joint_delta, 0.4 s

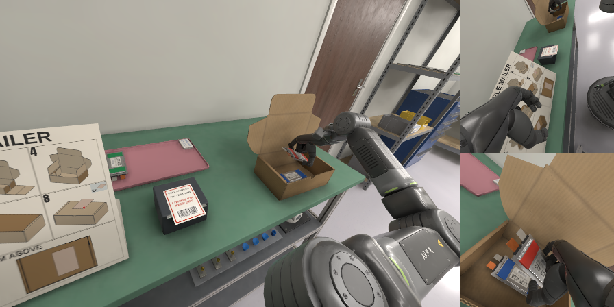R joints 116 130 -81 91 86 -75 -11, 166 -733 89, 0 0 -100, 86 -51 0, 26, tips 16 19 111, 16 75 113, 6 45 63, -10 43 56, -22 42 50. L joints 116 34 -67 97 112 -92 -3, 429 77 264, -5 17 -98, -25 95 17, 41, tips 15 -19 124, 24 -75 125, 7 -75 125, -10 -40 66, -21 -39 59. Torso joints 179. Base. Head -58 28. Camera 125 -80 460, 37 -75 -55, -84 -52 14

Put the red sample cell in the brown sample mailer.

R537521423509480550489485t500504499i500496498m500500500r500500500l501500500 L500500500500500500500499t500500500i500500500m500500500r500500500l500500500 B500500500
